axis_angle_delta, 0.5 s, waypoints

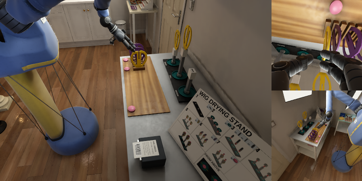R 681 -193 1023, 60 -20 -77, 22 97 -8, 16, tips 0 -20 176, 15 18 178, -15 18 178. Base. Camera 335 -1175 1556, 25 69 -68, 93 -37 -2

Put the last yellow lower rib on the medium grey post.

position: -1.4 3.5 -3.4; rotation: 0.60 -0.80 0.07 9.0; gripper: 1.6; thumb: 0.0 0.0 0.0; index: 0.0 0.0 0.0; middle: 0.0 0.0 0.0
base: 0.0 0.0 0.0
